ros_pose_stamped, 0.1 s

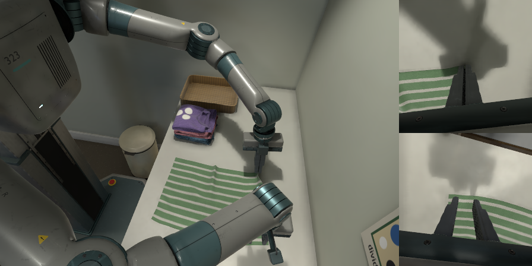R 739 -176 66, 7 6 -100, -99 -9 -8, 30. L 742 93 33, 8 -11 -99, 99 9 7, 2. Base. Camera 623 -424 772, -14 66 -74, 98 19 -1
right_pose: {position: {x: 0.7390, y: -0.1764, z: 0.0660}, orientation: {x: -0.739, y: 0.671, z: -0.004, w: 0.047}}
right_gripper: {position: 0.0297}
left_pose: {position: {x: 0.7416, y: 0.0934, z: 0.0332}, orientation: {x: 0.676, y: 0.734, z: -0.013, w: 0.068}}
left_gripper: {position: 0.0019}
base: {forward: 0.0000, left: 0.0000, turn_left: 0.000}

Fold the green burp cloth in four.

right_pose: {position: {x: 0.7410, y: -0.1755, z: 0.0654}, orientation: {x: -0.738, y: 0.673, z: -0.003, w: 0.045}}
left_pose: {position: {x: 0.7423, y: 0.0926, z: 0.0335}, orientation: {x: 0.676, y: 0.734, z: -0.013, w: 0.068}}
left_gripper: {position: 0.0003}
